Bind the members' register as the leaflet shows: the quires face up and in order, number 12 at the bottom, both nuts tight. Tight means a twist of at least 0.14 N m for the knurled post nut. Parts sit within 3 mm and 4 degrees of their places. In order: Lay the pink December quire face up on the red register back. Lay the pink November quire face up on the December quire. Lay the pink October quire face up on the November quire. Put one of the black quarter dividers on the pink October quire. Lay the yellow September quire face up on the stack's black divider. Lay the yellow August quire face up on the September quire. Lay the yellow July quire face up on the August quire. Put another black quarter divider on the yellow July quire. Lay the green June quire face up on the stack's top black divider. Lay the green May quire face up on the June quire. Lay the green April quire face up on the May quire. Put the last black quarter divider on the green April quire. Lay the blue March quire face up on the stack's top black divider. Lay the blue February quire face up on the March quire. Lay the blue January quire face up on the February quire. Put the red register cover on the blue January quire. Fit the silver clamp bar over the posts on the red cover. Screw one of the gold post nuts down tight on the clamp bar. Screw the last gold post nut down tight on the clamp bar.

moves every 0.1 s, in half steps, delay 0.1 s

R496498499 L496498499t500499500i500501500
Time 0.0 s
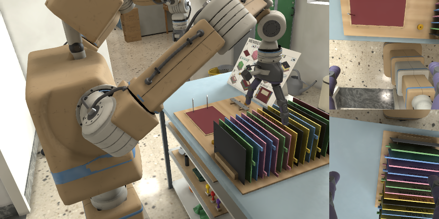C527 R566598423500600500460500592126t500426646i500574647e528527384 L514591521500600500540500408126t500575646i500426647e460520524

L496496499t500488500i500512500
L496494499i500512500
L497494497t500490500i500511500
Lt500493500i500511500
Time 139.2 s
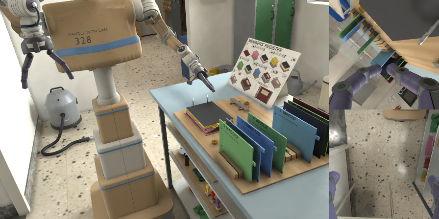C527 R398574463500600500594500533126t500426646i500574647e363503505 L551638556537541416553564555006t500512646i500489646e498591662

L573534483537520463500
L573534495537526466500
L574532503536532471500
L578526513535538475500
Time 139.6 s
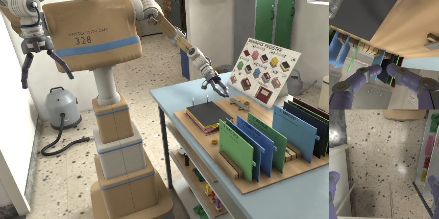C527 R399574463500600500594500533126t500426646i500574647e363503505 L566646553538551423575531558006t500512646i500489646e513591653

L581520521532538478500
L592510534526534481500
L595500542519528485500
L579490541511516491500
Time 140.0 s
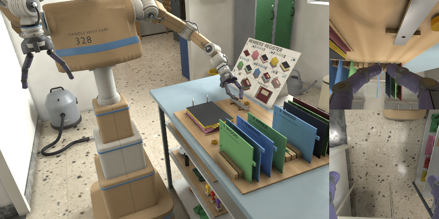C527 R399574463500600500594500533126t500426646i500574647e363503505 L587652558526562427593504537006t500512646i500489646e534578642

L556486534506506497500
L528488520
L506492508501500499500
hold
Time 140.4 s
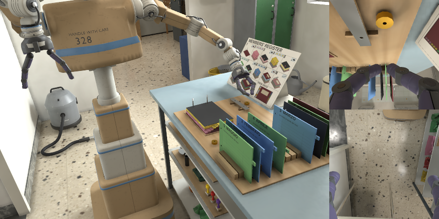C527 R399573463500600500594500533126t500426646i500574647e363503505 L597650563524564427595500532006t500512646i500489646e538575639

hold
hold
B503500500
B510500500
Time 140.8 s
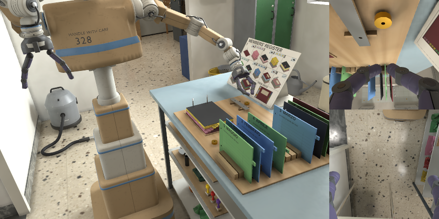C527 R398574463500600500594500533126t500426646i500574647e363503505 L598650564524564428595500532006t500512646i500489646e537575639

B517500500
L498498496 B523499500
B530499500
B535499500
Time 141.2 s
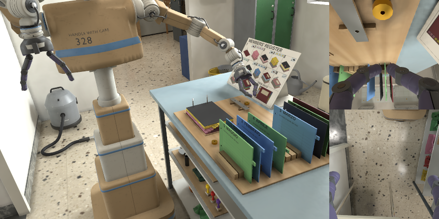C527 R401574457500600500594500533126t500426646i500574647e365504499 L600650557524564428595500532006t500512646i500489646e540575632

B539499500
B543499500
B545500500
B545500500
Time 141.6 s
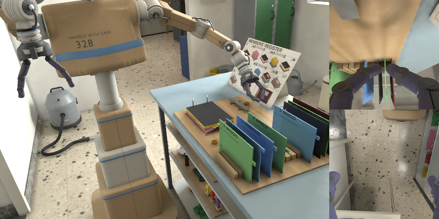C527 R405574442500600500594500533126t500426646i500574647e370503483 L605650542525564428595500532006t500512646i500489646e545575617

B544499500
B544499500
B540499500
B537499500
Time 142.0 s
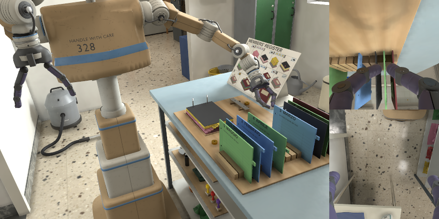C527 R412574424500600500594500533126t500426646i500574647e376503466 L611650524525564428595500532006t500512646i500489646e551575600

B531499500
B526500500
B518500500
B512500500
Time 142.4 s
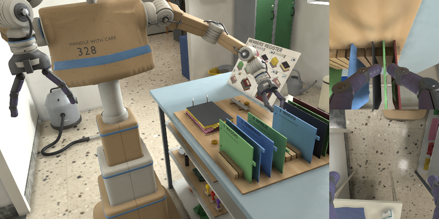C527 R416574410500600500594500533126t500426646i500574647e380503451 L615650510525565428595500532006t500512646i500489646e555575586

hold
hold
hold
hold
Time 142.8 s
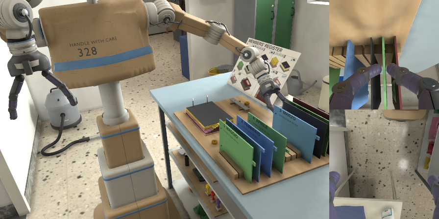C527 R417573408500600500594500533126t500426646i500574647e381503450 L616650509525564428595500532006t500512646i500489646e556575584

hold
L502496483
L506494470
L507494466
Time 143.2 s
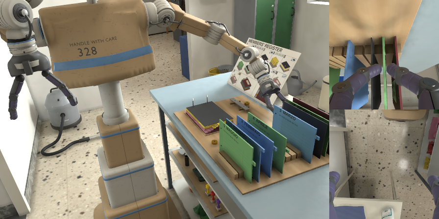C527 R417574408500600500594500533126t500426646i500574647e381503450 L616651507524564428595500532006t500512646i500489646e556575583

L508496471
L505496474
L502494483
Lt500501501
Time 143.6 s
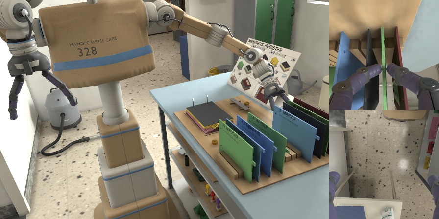C527 R417574408500600500594500533126t500426646i500574647e381503450 L618651501524565428595500532005t500511645i500490646e558577577

L497494497t500503502i500498501
hold
Lt500504502
hold
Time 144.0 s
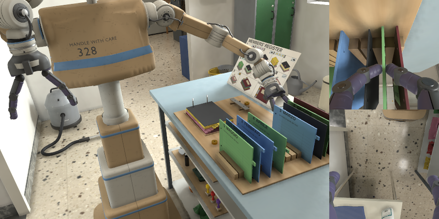C527 R417574409500600500594500533126t500426646i500574647e381503450 L619651500525565428595500532004t500510646i500490646e558577576

Lt500504501i500497501
Lt500497501i500503501
Lt500496501i500504501
L499490499t500498500i500505500
L496474504501500501500t500494497i500509496
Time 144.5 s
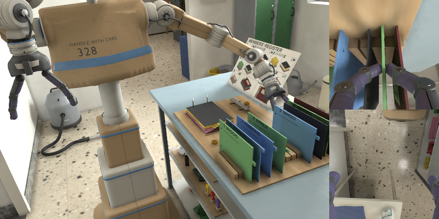C527 R417574408500600500594500533126t500426646i500574647e382503450 L619650500525565428595500532001t500509647i500491648e558577576

L495452506503500503500t500483490i500526485
L495430511506500503500t500473482i500538471
L492418514509500503500t500477486i500533478
L491414513509500503500t500477486i500533477
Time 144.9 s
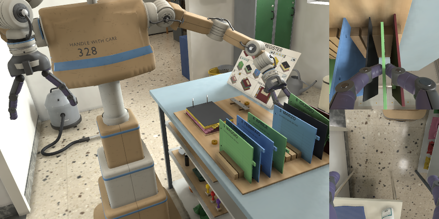C527 R417574408500600500594500533126t500426646i500574647e381503450 L619640501524567430595500532000t500507645i500493646e559571580

L492418509509502503500t500475484i500537473
L493426507509502503500t500472481i500540469
L493438507506500503500t500473482i500538471
L495446509
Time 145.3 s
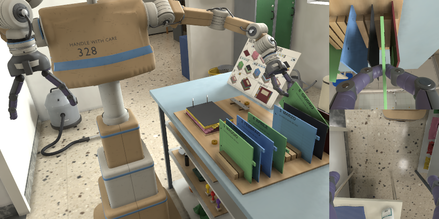C527 R417574408500600500594500533126t500426646i500574647e381503450 L618625503522572434595500532000t500504644i500496645e561560585

L496448510501500501500t500475484
L495446509
L495442509
L495446509
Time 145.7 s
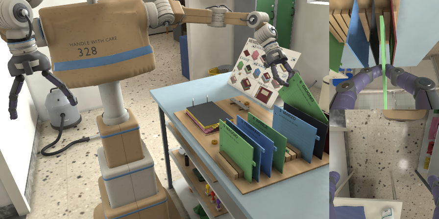C527 R417573408500600500594500533126t500426646i500574647e381503450 L617615505522573435595500532000t500505644i500495645e561558587

L496454507
L496472504
L496486502
hold
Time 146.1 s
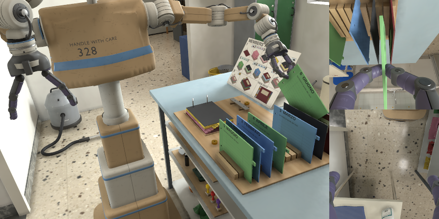C527 R417574408500600500594500533126t500426646i500574647e381503450 L617608506522573435595500532000t500506645i500494645e561557588

hold
hold
hold
hold
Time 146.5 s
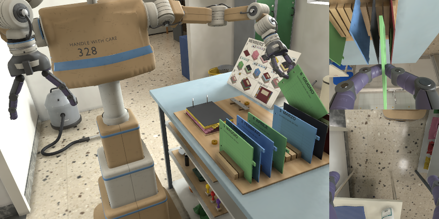C527 R417574408500600500594500533126t500426646i500574647e381503450 L617608505522573435595500532000t500506645i500493646e561557588

L496494502
hold
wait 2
B497500500
B488500500
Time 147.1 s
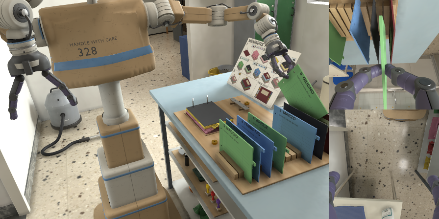C527 R417574408500600500594500533126t500426646i500574647e381503450 L617607505522573435595500532000t500506645i500493646e561557588

B475500500
B462500500
R492494514 B452500500
B442500500
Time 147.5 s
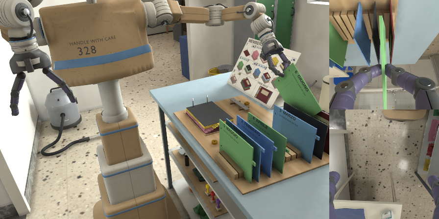C527 R414573417500600500594500533126t500426646i500574647e377503459 L614608514522573436595500532000t500506645i500493646e557557597

B437501500
B436501500
B437500500
B443500500
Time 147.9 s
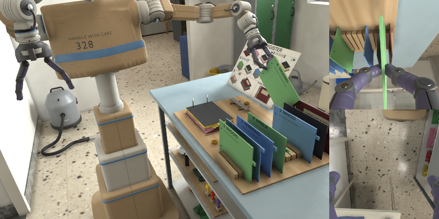C527 R405573442500600500594500533126t500426646i500574647e369503483 L605607539522573435595500532000t500506645i500493646e549557621

B449500500
B461500500
B474500500
B487500500
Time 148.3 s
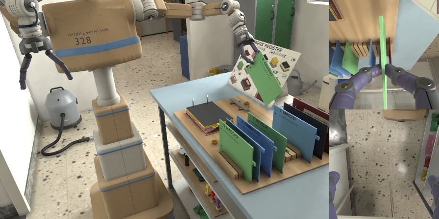C527 R398573462500600500594500533126t500426646i500574647e363503503 L598607559522573435595500532000t500506645i500493646e543557640

hold
hold
hold
hold
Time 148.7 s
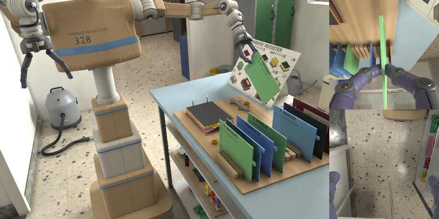C527 R397574464500600500594500533126t500426646i500574647e362503506 L597608561522573435595500532000t500506645i500493646e541557643

hold
hold
hold
hold
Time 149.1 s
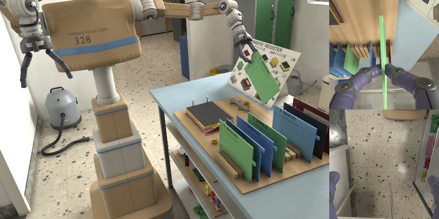C527 R397573465500600500594500533126t500426646i500574647e361503506 L597607562522573435595500532000t500506645i500493646e541557644

hold
hold
L488484486497498503500
L476476470496494510500
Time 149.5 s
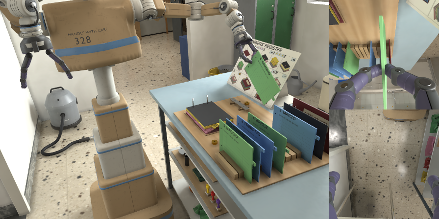C527 R397573464500600500594500533126t500426646i500574647e362503506 L597607561522573435595500532000t500506645i500493646e541557643

L460474457492490517500
L448480456489486523500i500540470
L439484460488482527500
L432488461487482529500
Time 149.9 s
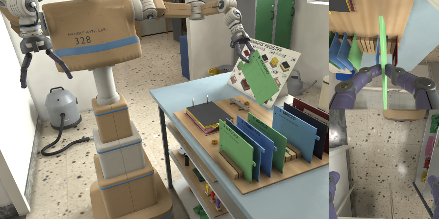C527 R397573464500600500594500533126t500426646i500574647e362503506 L590604553518572433591512539000t500506645i500493646e542556641

L428494466485482527500
L425498468483482527500
L427502473481482526500e486528512
L430506475480482525500
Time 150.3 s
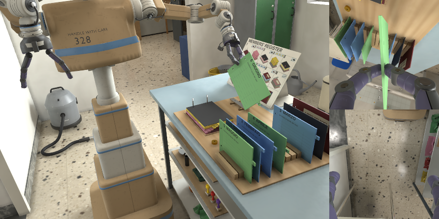C527 R397573464500600500594500533126t500426646i500574647e362503506 L576603545514569429580534549000t500506645i500492646e541561643

L430512481478480526500
L432514485477482525500
L435518491477484522500
L438522496474484522500t500474483i500541469
